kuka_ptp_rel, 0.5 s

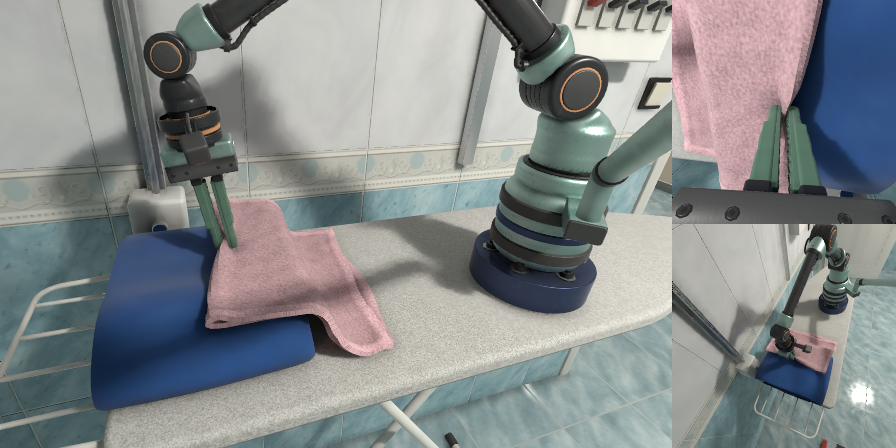R joints -33 45 79 65 83, 391 251 965, -13 -9 -99, 76 63 -16, 6. Camera 69 610 1244, 36 -81 -47, -90 -43 5

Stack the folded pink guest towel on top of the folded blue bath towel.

PTP_REL {A1 -0.02, A2 -0.31, A3 0.45, A4 -0.42, A5 0.00}
GRIP(0.0)
